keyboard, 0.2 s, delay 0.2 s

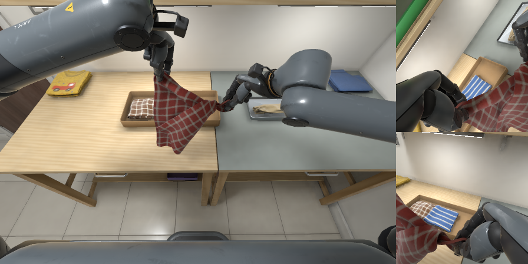R 87 361 359, -50 86 -9, -4 8 100, 0, tips 15 39 124, 24 51 125, 6 53 125, -14 42 56. L -96 268 368, -18 97 -13, -23 -17 -96, 0, tips 17 -44 121, 24 -58 124, 6 -53 123, -14 -43 56. Base. Head 0 54. Camera 653, 0 81 58, 100 0 0

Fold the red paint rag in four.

R> a5 f10 w10 j6 L> d9 r4 w8 i2 e4 j2
